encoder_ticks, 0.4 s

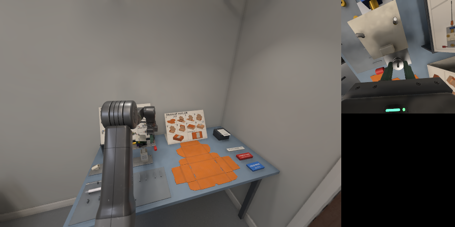R joints 34 46 57 0 77 -84, 537 -395 189, 0 0 -100, 77 -63 0, 29. Torso joints 416. Camera -96 -60 707, 71 -58 -40, -63 -78 0
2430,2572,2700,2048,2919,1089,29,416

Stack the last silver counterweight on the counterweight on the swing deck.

2430,2575,2703,2048,2913,1089,42,416
